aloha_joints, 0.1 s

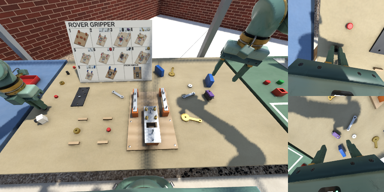R joints 113 61 -90 101 -125 123 28, 504 -338 154, 0 0 -100, 50 87 0, 65. L joints 115 79 -113 101 119 -95 50, 455 469 25, 0 0 -100, 1 -100 0, 13. Torso joints 243. Base. Camera 183 -2 430, 62 -1 -78, -2 -100 0
[1.999, 1.382, -1.971, 1.758, 2.075, -1.654, 0.873, 0.12, 1.973, 1.061, -1.565, 1.759, -2.187, 2.139, 0.488, 0.59, 0.243, 0.000, 0.000, 0.000]

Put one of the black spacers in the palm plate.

[2.002, 1.381, -1.969, 1.757, 2.079, -1.659, 0.875, 0.00, 1.973, 1.061, -1.565, 1.759, -2.187, 2.139, 0.488, 0.59, 0.243, 0.000, 0.000, 0.000]
